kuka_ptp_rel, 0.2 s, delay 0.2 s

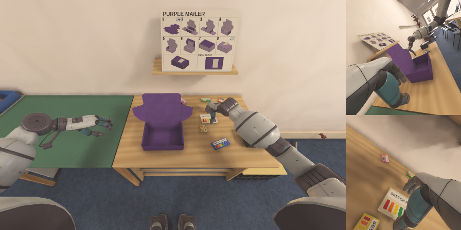R joints 32 44 -38 99 28 -61 36, 685 -280 840, 1 0 -100, 100 5 1, 96, tips 21 0 153, 30 116 155, 6 116 155. L joints -12 57 13 113 108 -58 -63, 465 375 976, 18 -34 -93, -44 82 -38, 35, tips 22 -30 153, 30 -86 154, 6 -86 154. Torso joints 567. Base. Head 0 50. Camera 107 0 1542, 64 0 -77, 0 -100 0

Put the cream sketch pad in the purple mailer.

R: PTP_REL {A1 -0.04, A2 0.01, A3 -0.93, A4 -0.99, A5 -0.18, A6 1.19, A7 0.37}
R: GRIP(103.6)
L: PTP_REL {A1 0.00, A2 -0.02, A3 -0.22, A4 -0.07, A5 -0.10, A6 0.03, A7 0.04}
L: GRIP(34.9)
SET_torso({t1 0.9})
